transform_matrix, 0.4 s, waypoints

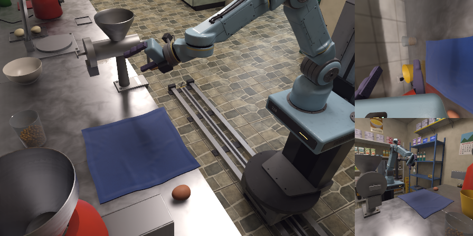R 760 -90 250, 75 -44 -49, -60 -14 -79, 72. Base. Camera 973 630 711, -31 -67 -67, -91 41 0
matrix: -0.280 -0.595 0.753 0.760 -0.886 -0.142 -0.441 -0.090 0.370 -0.791 -0.488 0.250; gripper: 0.072
base: 0.000 0.000 0.000

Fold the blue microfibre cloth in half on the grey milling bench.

matrix: -0.056 -0.470 0.881 0.857 -0.795 -0.513 -0.324 -0.085 0.605 -0.718 -0.345 0.220
